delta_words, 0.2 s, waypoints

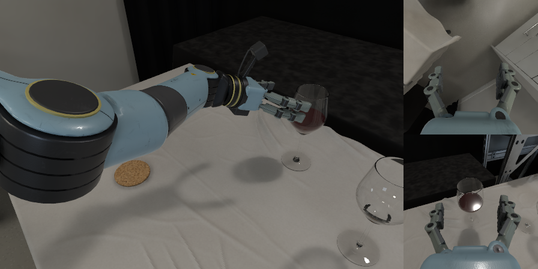R 184 340 555, 87 35 34, 36 0 -93, 104. L -893 438 737, 0 100 0, -100 0 9, 104. Camera 569, -3 62 79, 100 4 0

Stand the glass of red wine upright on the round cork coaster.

R down 22 L down 24 near 1 tipnear 1
